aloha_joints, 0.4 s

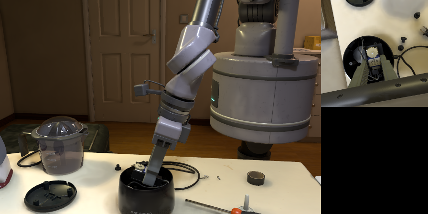R joints -64 64 83 -43 34 -95, 338 475 811, 31 0 -95, 2 -100 1, 29. Torso joints 188. Camera 268 1045 1127, 8 -96 -27, -100 -9 1
[-1.125, 1.122, 1.449, -0.758, 0.592, -1.661, 0.27, 0.188]

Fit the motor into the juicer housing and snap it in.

[-1.071, 1.166, 1.305, -0.430, 0.733, -2.023, 0.00, 0.188]
